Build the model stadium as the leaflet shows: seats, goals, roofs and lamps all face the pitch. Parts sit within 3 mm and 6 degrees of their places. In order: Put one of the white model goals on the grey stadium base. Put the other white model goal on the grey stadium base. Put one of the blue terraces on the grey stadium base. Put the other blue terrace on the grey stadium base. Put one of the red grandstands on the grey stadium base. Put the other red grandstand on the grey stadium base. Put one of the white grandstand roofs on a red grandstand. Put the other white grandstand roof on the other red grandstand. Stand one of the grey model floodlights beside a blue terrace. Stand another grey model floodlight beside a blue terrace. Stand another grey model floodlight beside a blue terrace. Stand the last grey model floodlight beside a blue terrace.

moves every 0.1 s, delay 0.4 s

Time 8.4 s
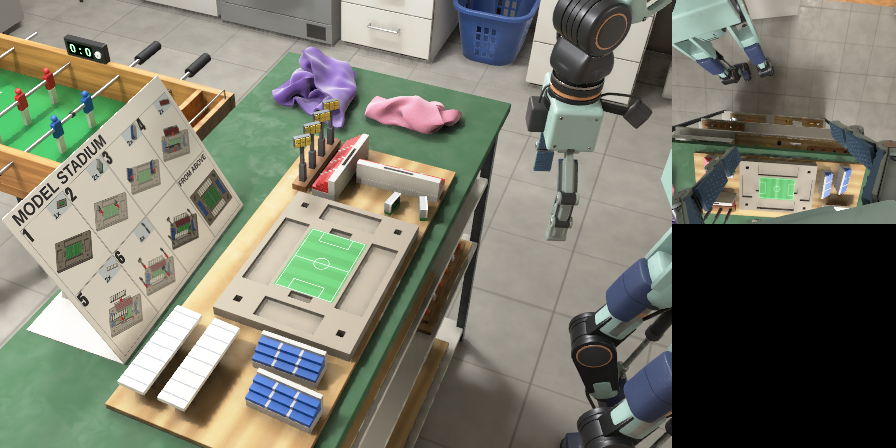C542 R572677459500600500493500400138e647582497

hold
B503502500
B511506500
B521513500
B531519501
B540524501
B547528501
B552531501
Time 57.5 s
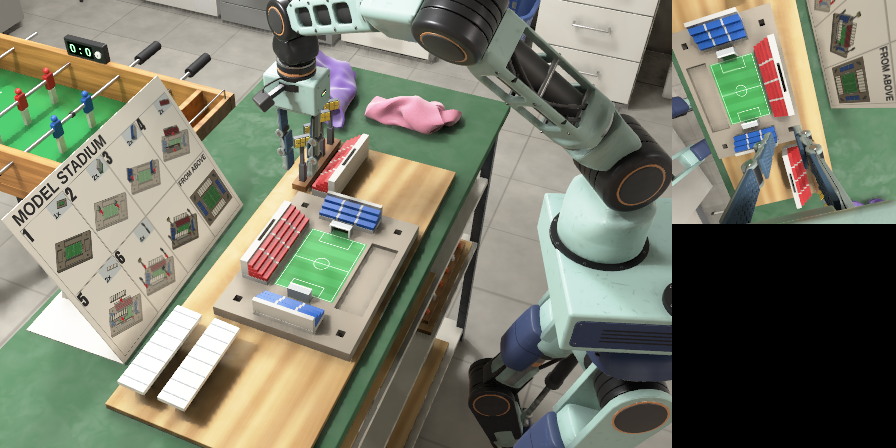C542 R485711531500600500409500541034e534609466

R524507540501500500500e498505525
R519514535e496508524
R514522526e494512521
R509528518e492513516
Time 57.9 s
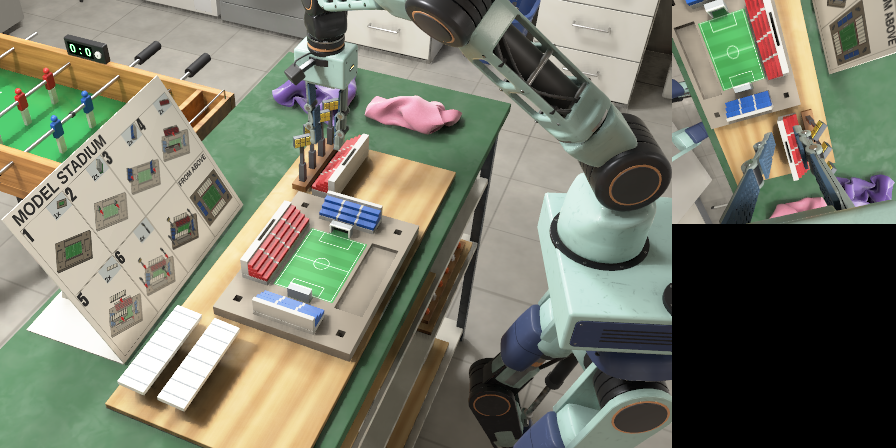C542 R496711550500600500409500541034e534609478

R504529509e492513511
R502525504e493511507
R501518501e495508503
R501511501
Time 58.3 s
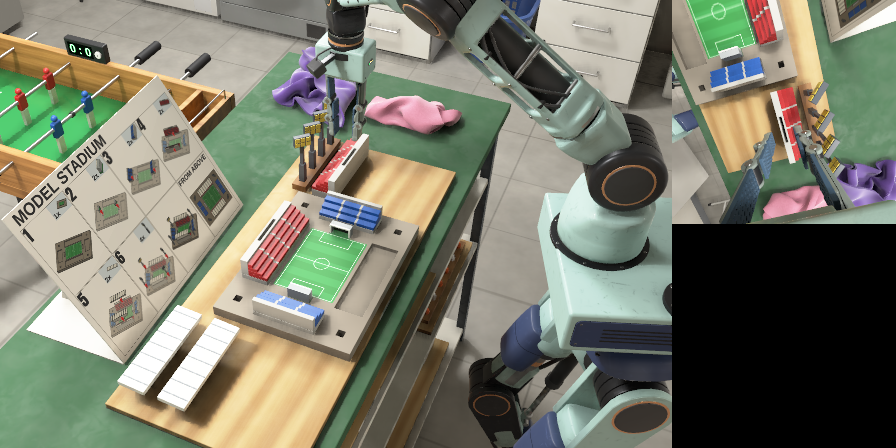C542 R503720563500600500409500541034e531614488

R500505501500501501500
R500502500
R500501500
hold
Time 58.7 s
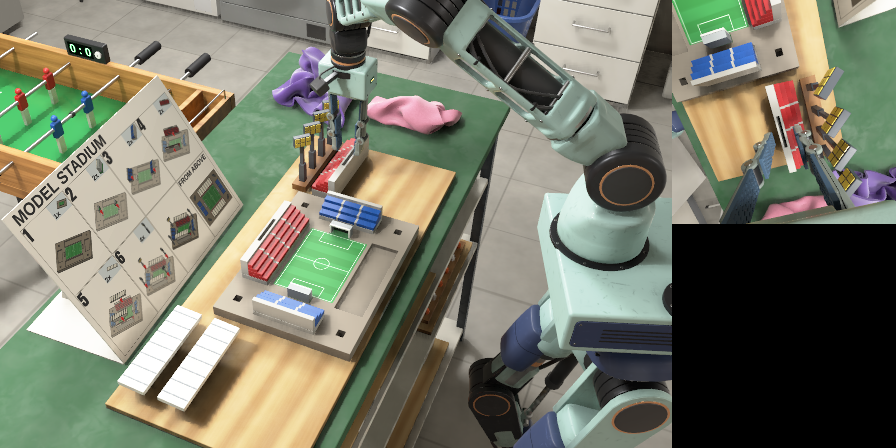C542 R503729564500600501409500541034e528618490

hold
R500506500
R500511499
R500513499
R499511500
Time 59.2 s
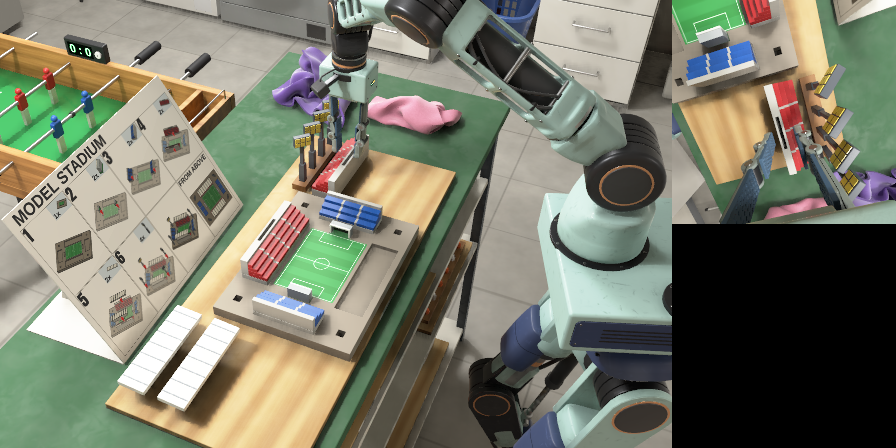C542 R503729564500600500409499542034e528618490

R500507500
hold
hold
hold
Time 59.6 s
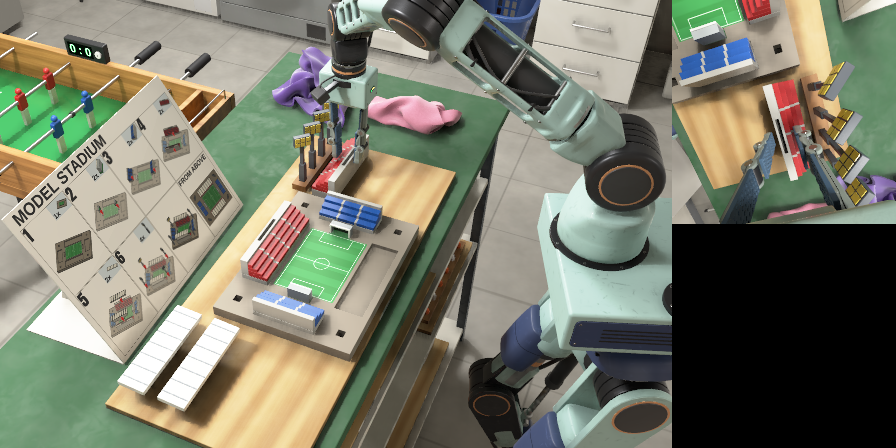C542 R503734564500600500409500542034e527620491

R499500500500499500480
hold
R500500500
hold
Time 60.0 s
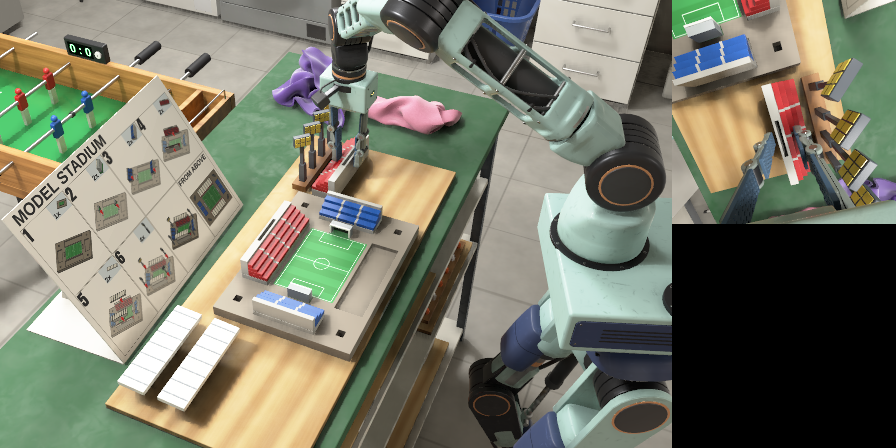C542 R503735564500600500409499542034e527620491

hold
hold
R500496500
R500490500
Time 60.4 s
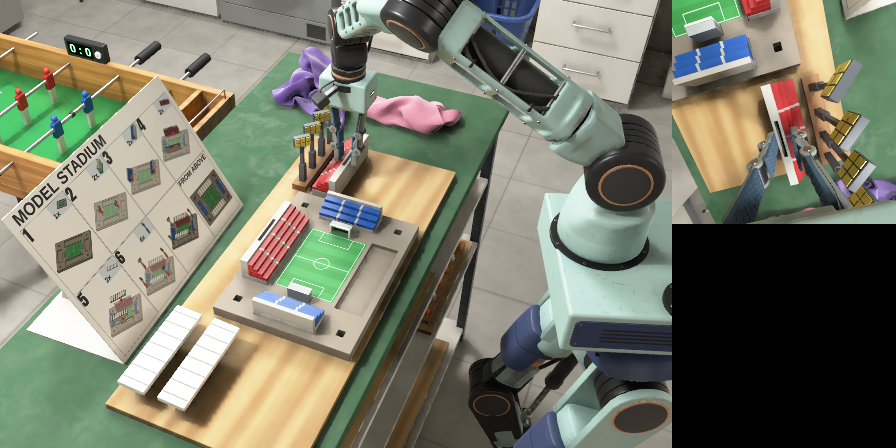C542 R503735564500600501409499541023e527620491

R500479498
R500467494
R502463486
R504466473500500500500e514476472
R506475462500500501500
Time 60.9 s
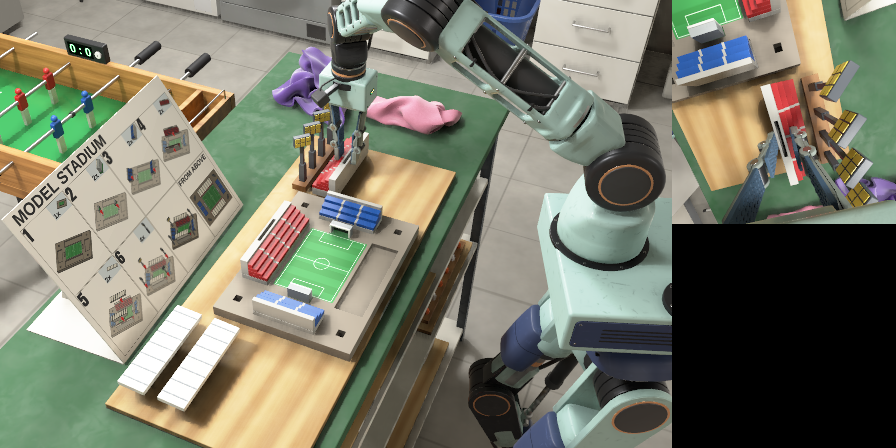C542 R503732564500600500409500541022e528618490

R507487454
R507496451500500501500
R506499450
R507500448499499501500
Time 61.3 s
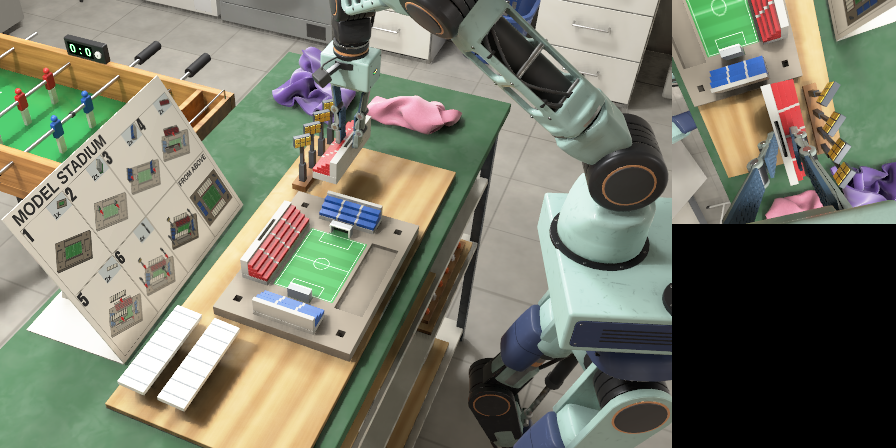C542 R504717555498600501409498541022e536607479

R507502447e525485470
R507503448499500501500e525488471
R507502448500500501500
R508501449500500501500
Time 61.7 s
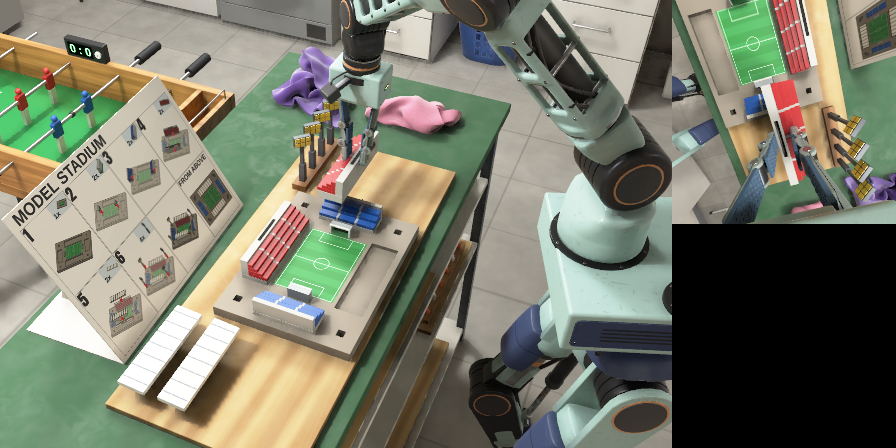C542 R507715533496600502409496541022e547598465

R507501453499500501500
R506503455499499501500
R506506456
R506512463500500501500
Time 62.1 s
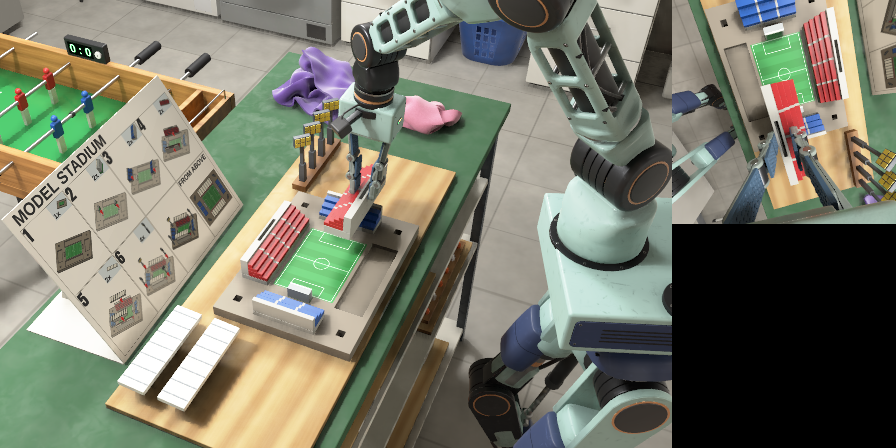C542 R511716510494600502409494540022e560592453

R504519473
R502520484
R501516494
R500510499
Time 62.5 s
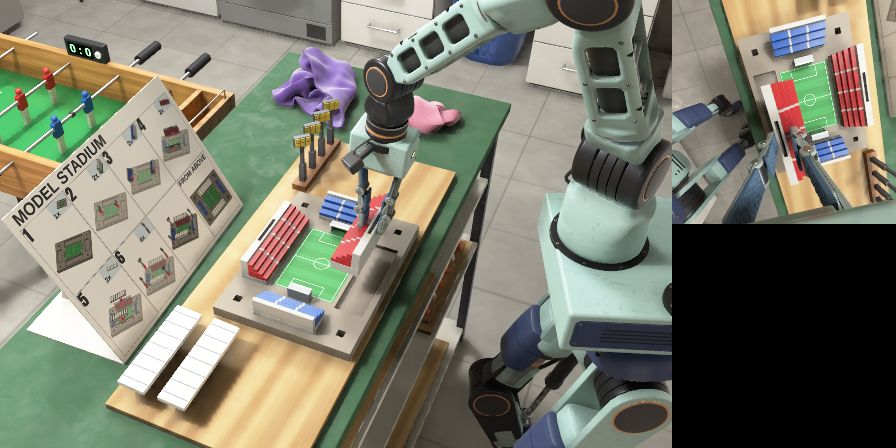C542 R514718491492600502408492539022e569589447

R500505500
R500502500
hold
hold
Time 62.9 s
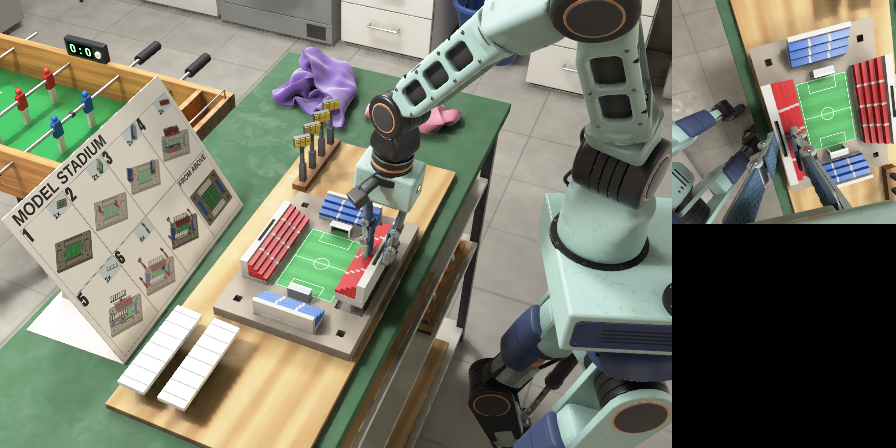C542 R515726485492600502409492540022e565591446

R500500500
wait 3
R499501500
R499503499500500501500
R499505499
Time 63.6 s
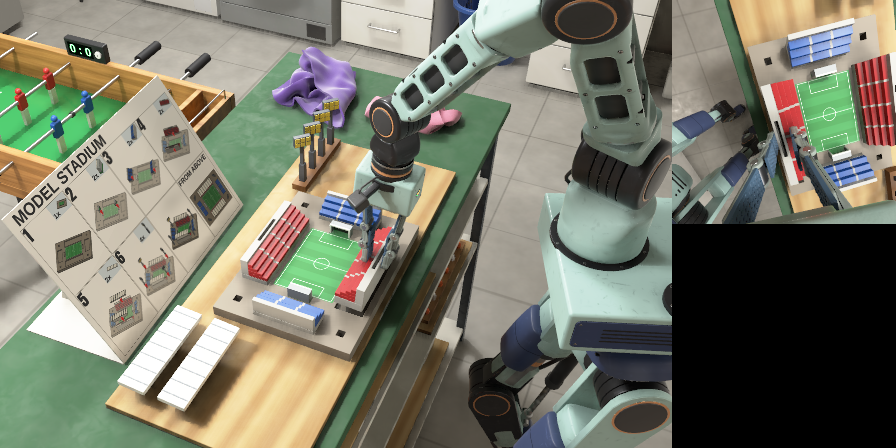C542 R515727485492600502409492540022e565592446

R500506500
R501505500
R502502500499500499500
R503501501499500498500
R501501503499500497500
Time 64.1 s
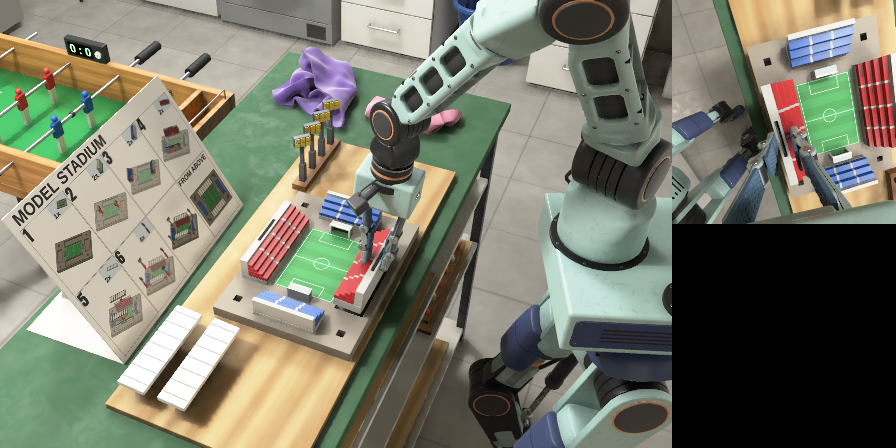C542 R515729484491600502409491540022e563592446

R499502502499500495500
R498503501500500495500
R498504501501500497500
R499504500
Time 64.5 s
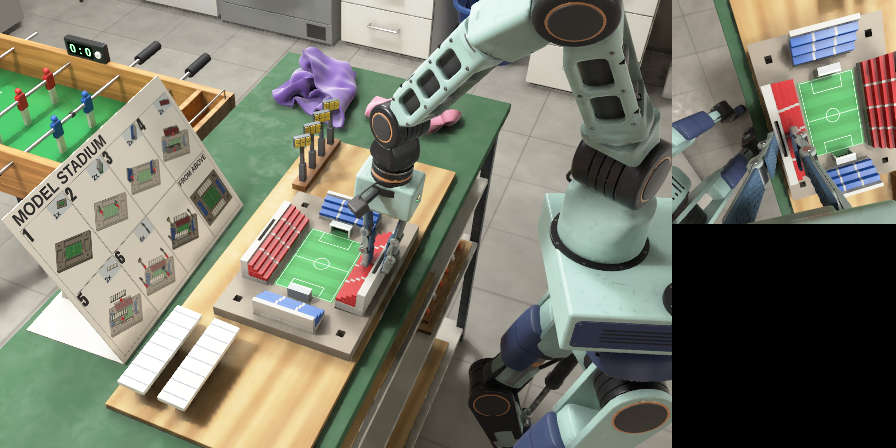C542 R515730485493600501409493540022e561593446

R499503500
hold
hold
R500500500500500500500
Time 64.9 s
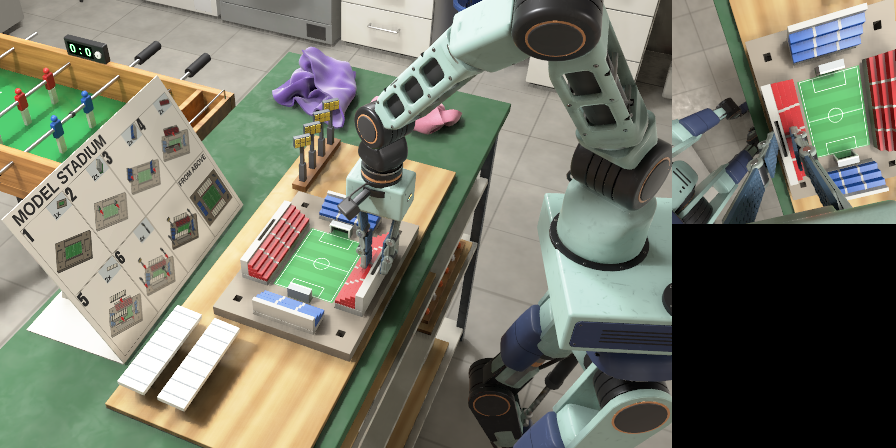C542 R514732485499600500408499540022e557596444

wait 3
R500500500500500500514
R500500500500500500510
hold
hold
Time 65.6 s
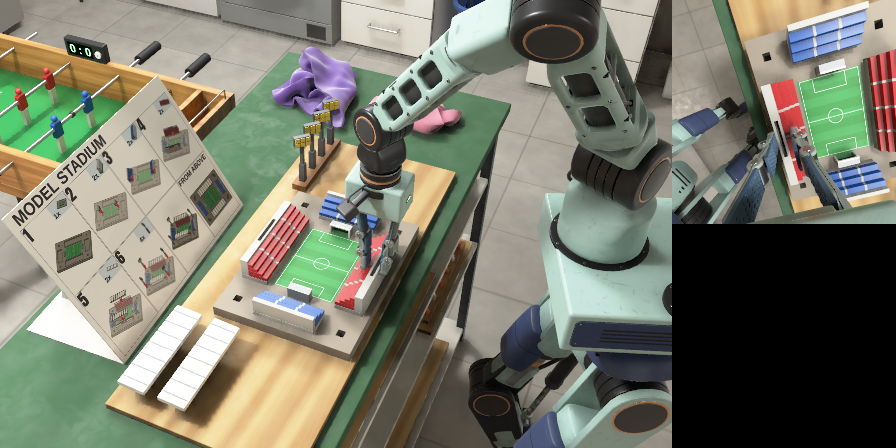C542 R514732485499600500408499540022e557597444

R500498500
R500493500
R497486498
R487481491
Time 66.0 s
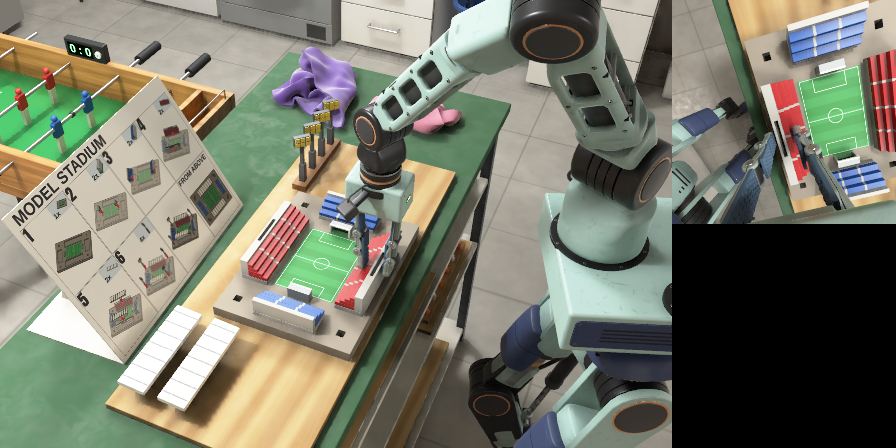C542 R514732485499600500408499540033e557597444

R475481482501500501523
R465488476
R459496472
R456501469500500501500
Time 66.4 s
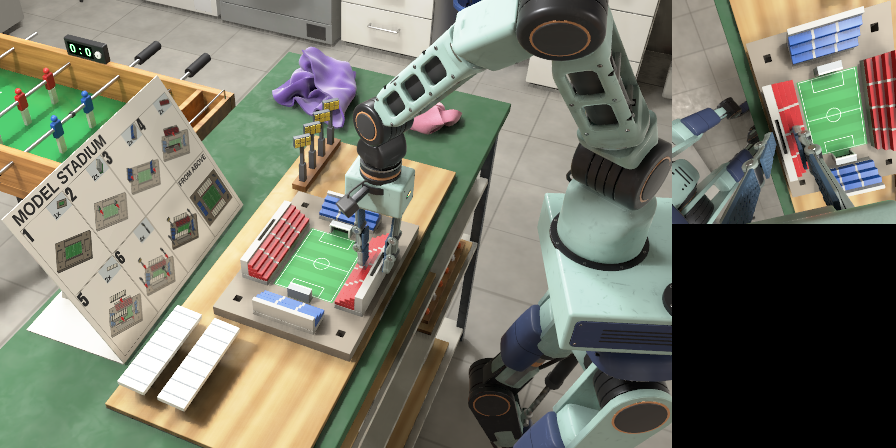C542 R513728484499600500408499540033e560595443

R456502468
R457501469500500502500
R458501470
R458502470500499502500e483524485
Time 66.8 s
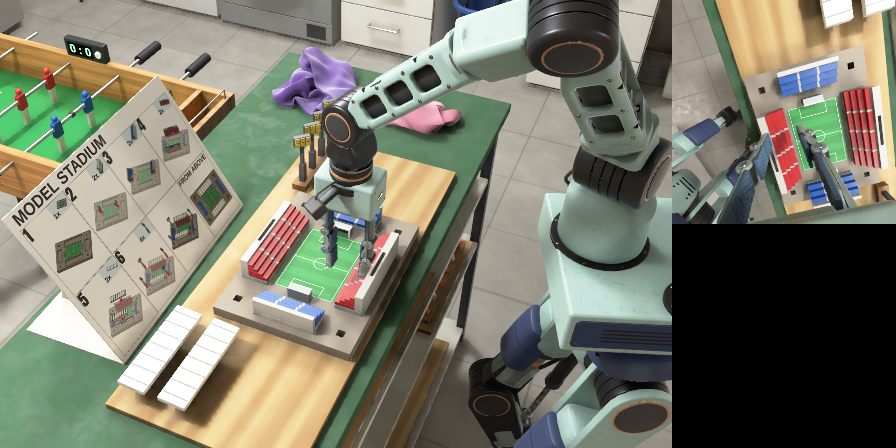C542 R497723473498600501408498540055e557601435

R457502471
R457501469500500502500
R456500469500500502500
R458501469500500502500
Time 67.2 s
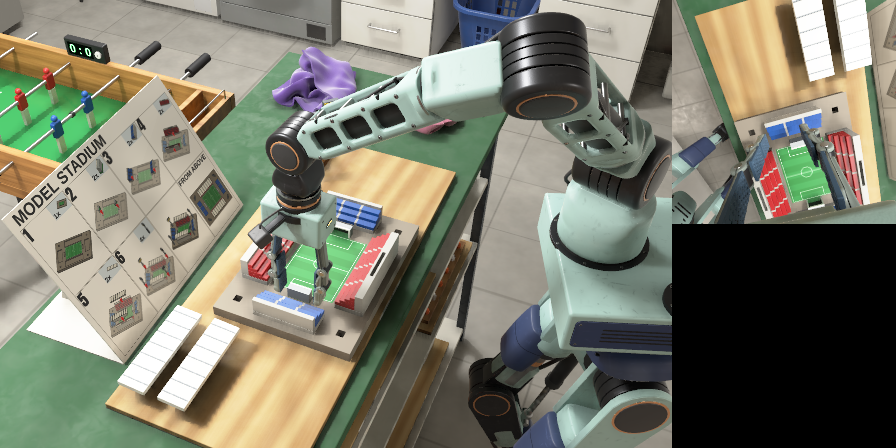C542 R479724459497600502408497540056e549611427

R461503472500500502500
R466508477
R473512484
R485513492
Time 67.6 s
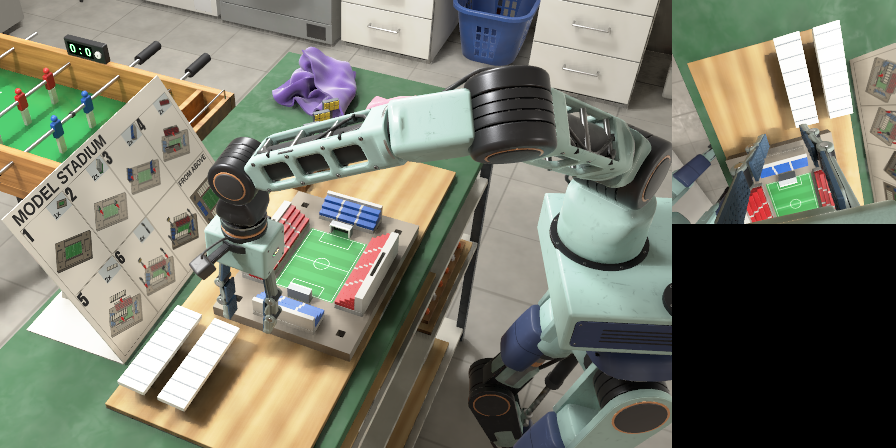C542 R460724445496600503408495540056e541622424

R494511499
R499506501
R500503501
R500502500500500501500
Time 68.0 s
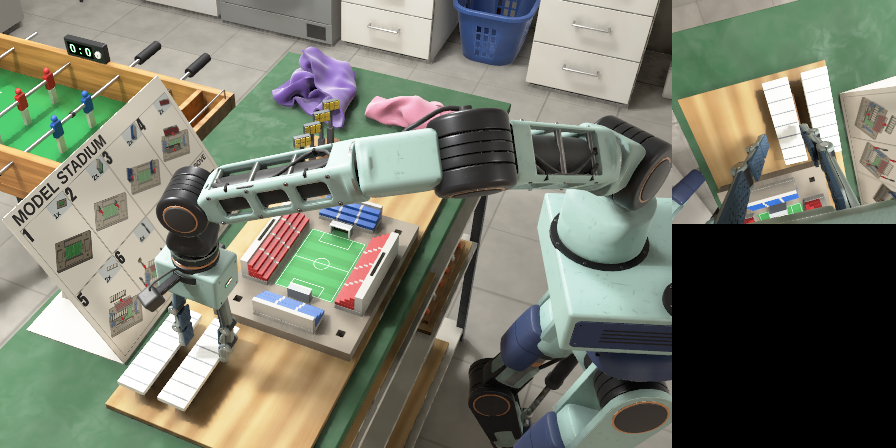C542 R447728436495600504408494540056e534633424

hold
hold
R500505502
R500511502
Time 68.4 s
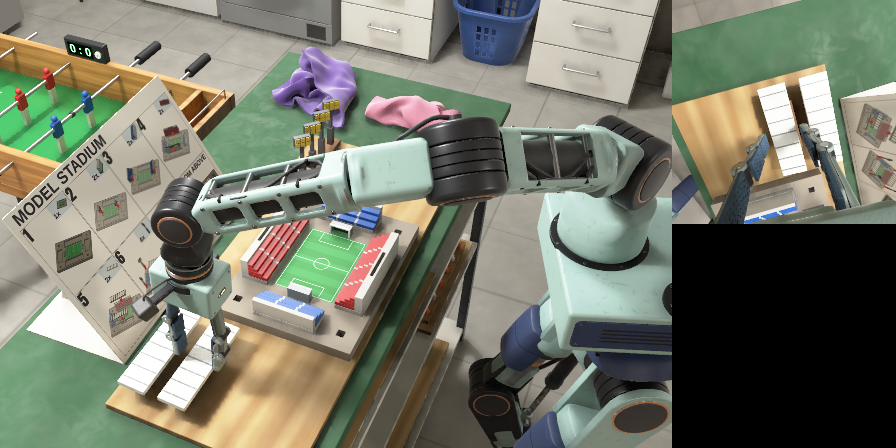C542 R446731436494600503408493540056e533633424

R499513501
R499512500
hold
R500502500500500501481
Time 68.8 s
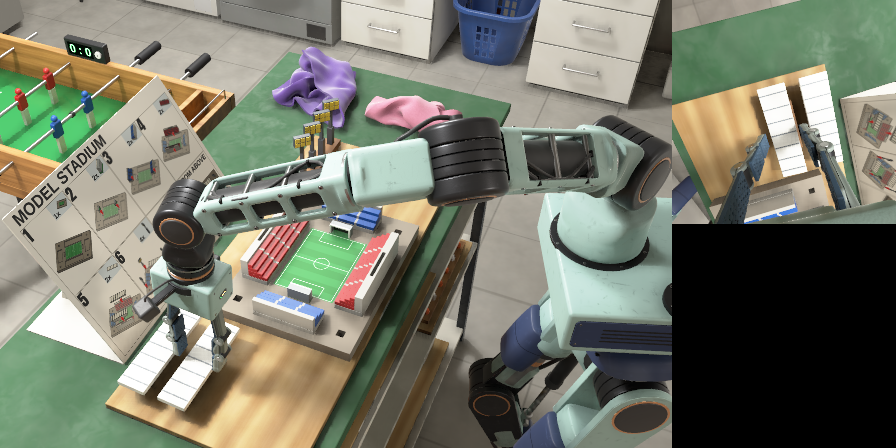C542 R446732437494600503409493540056e533634424

hold
R500500500
hold
hold
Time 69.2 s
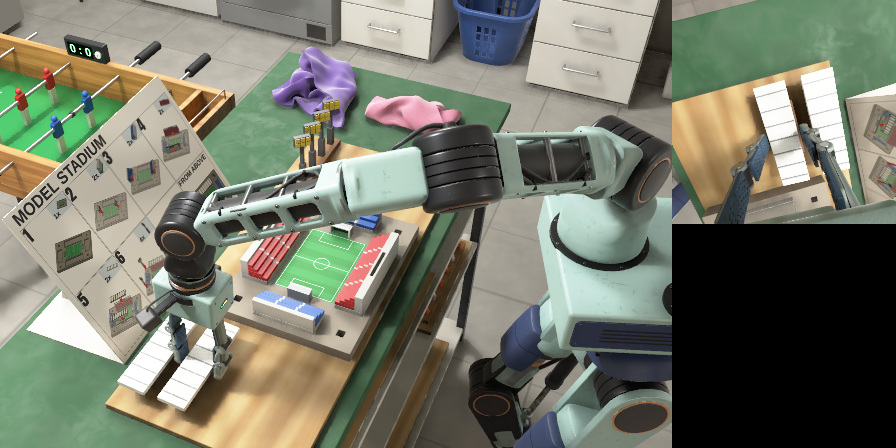C542 R446736437494600503408493540056e532635424

hold
R500499500
R500494501
R500486502500499500500e503496499
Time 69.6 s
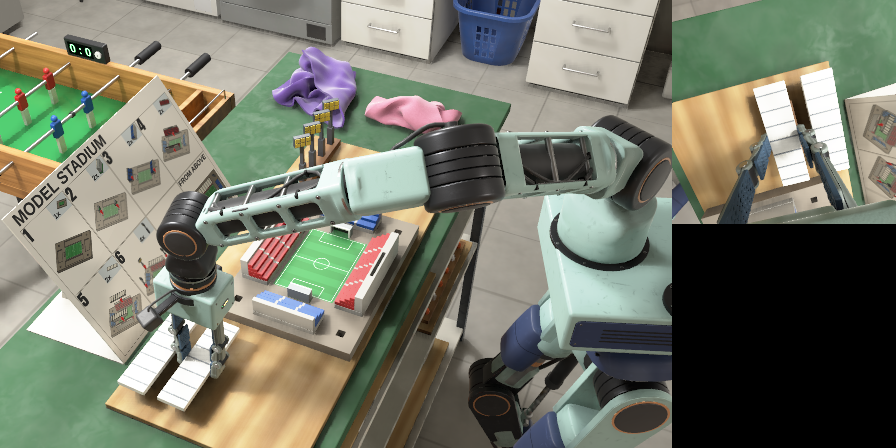C542 R446736437493600503409492540045e532635424

R503477504500494500500
R508472508501487500500
R517476513502477500500
R524482516502469499500
R527488519502464499500
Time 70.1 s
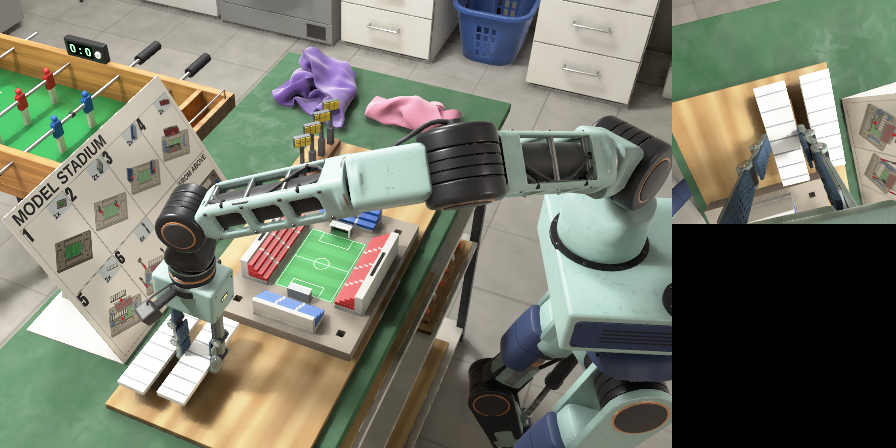C542 R447731438493600503407493536045e534632424

R527492521503462499500
R528495522503461499500
R530495522503461499500
R530495522503461500500e518473519
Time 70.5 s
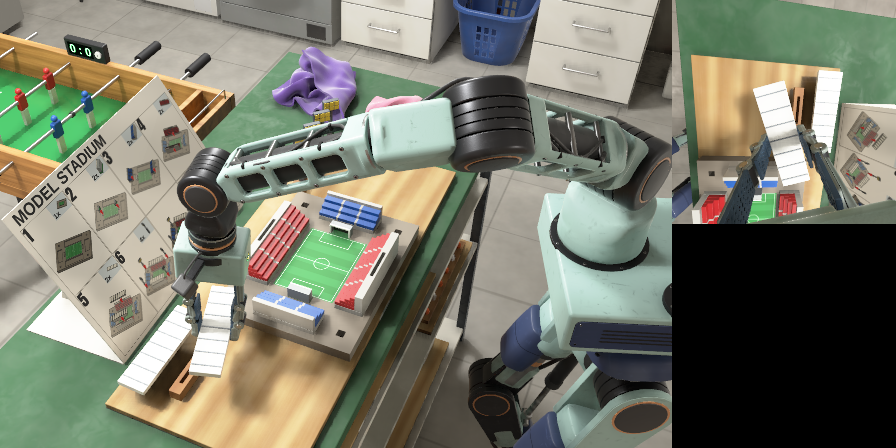C542 R456722444492600502401492493045e541618428

R530495521504461500500
R530495520504461499500
R530495519504460499500
R529495520503461500500
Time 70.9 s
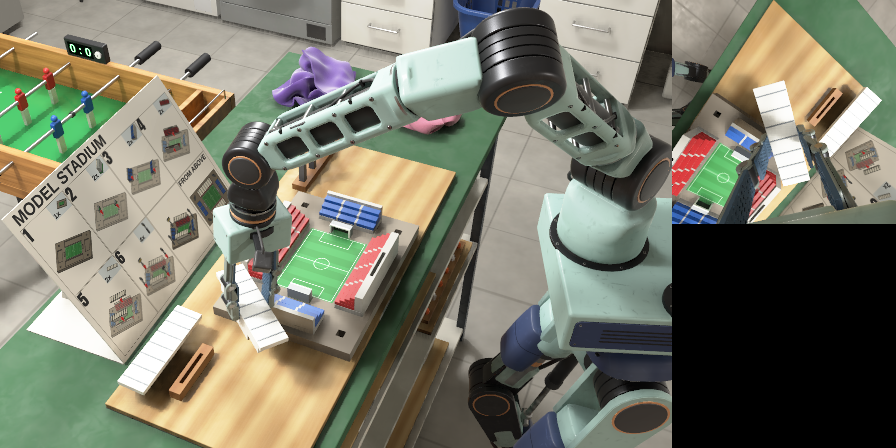C542 R469720454490600501421493439045e549605437

R528494520504461500500
R528494520504461500500
R528495519504461500500
R528496520504462500500
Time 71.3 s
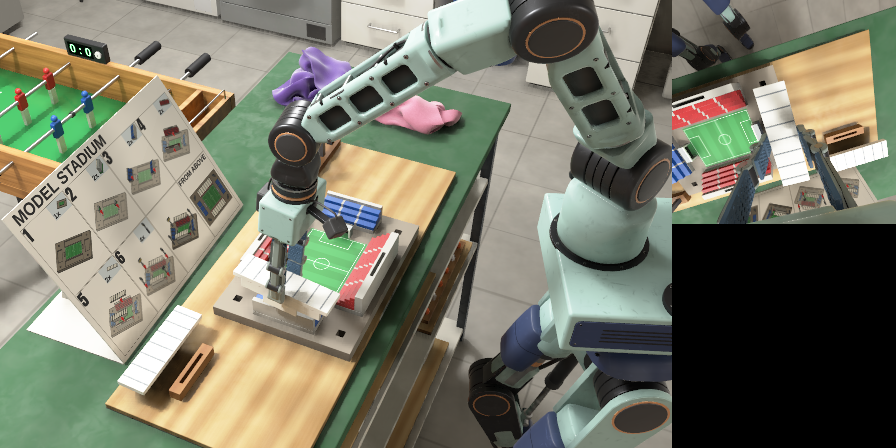C542 R482718463489599500470497405045e557595449

R528496521505462500500
R528496521505461500500
R528496521504462500500
R526497519504465500500
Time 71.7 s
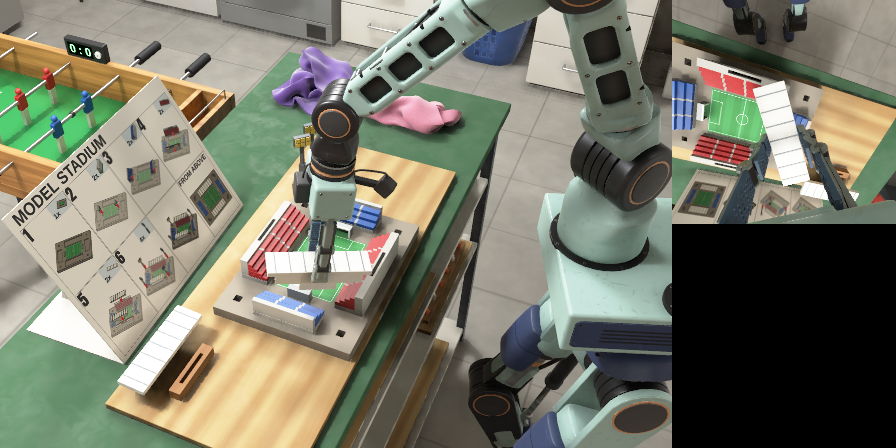C542 R494716473488599500528503404045e567587460

R523499516504469501500
R518503513504475500500
R514506510503482500500
R508509506501490500500
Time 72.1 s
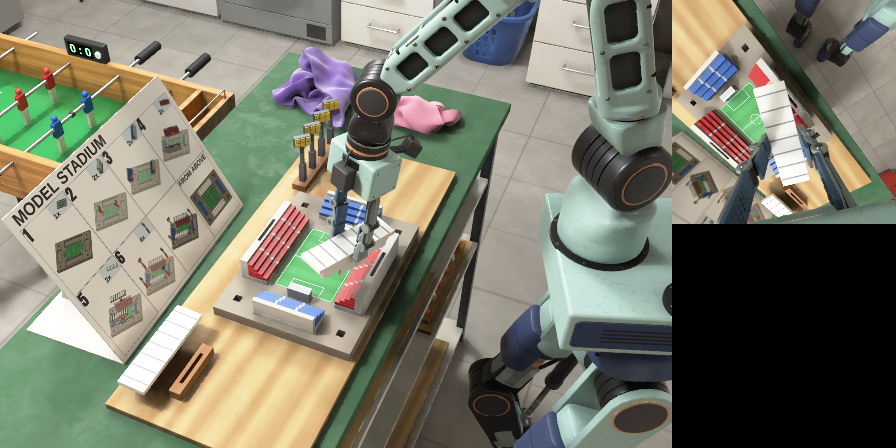C542 R506714482487599499575509435045e576583469

R504509503501496500500
R501507501
R500504499
hold
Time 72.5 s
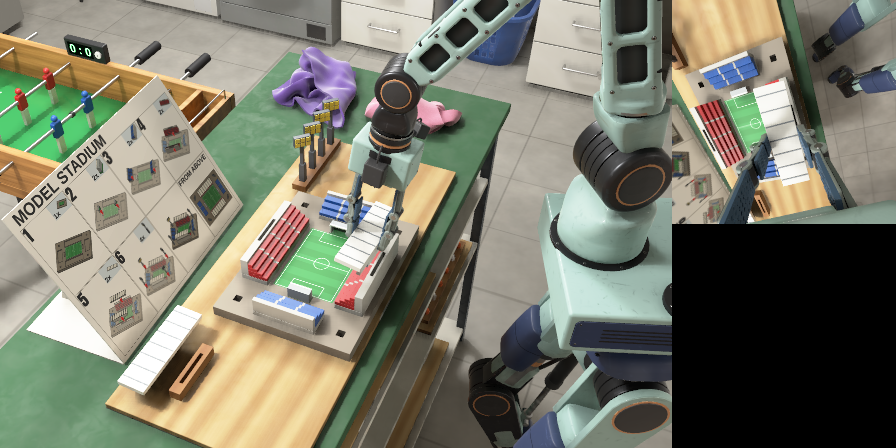C542 R512716486486599499591512459045e579583472

R499501500
hold
hold
hold
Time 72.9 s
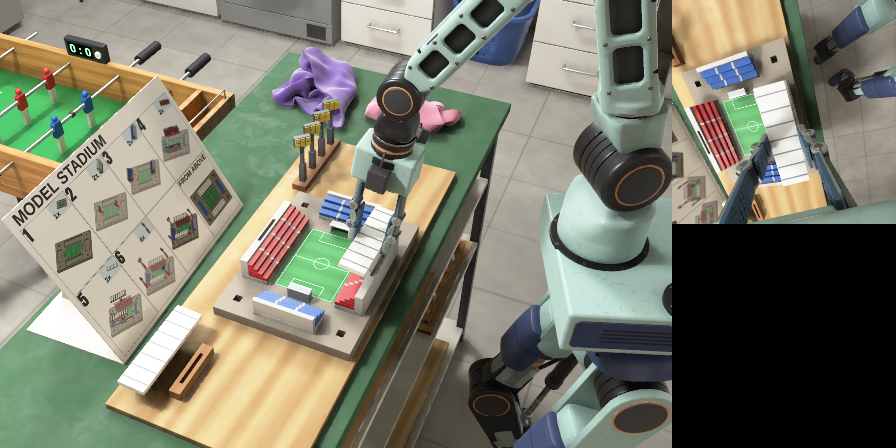C542 R513719487486599500591512460045e578583471

hold
R501501500499500499500
R502503500
R501504500
R501504499
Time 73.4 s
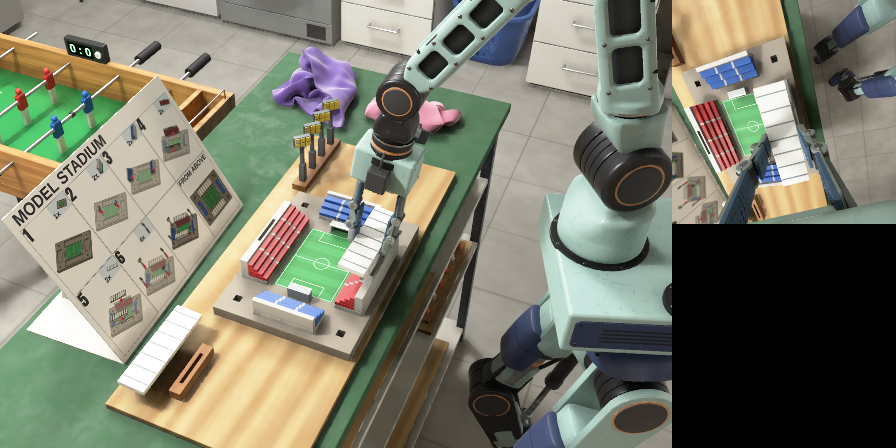C542 R512719487486599499591512460045e577583471

R502503500499499499500
R503502501499499497500
R500502502499500495500
R498501502499500493500e484505494
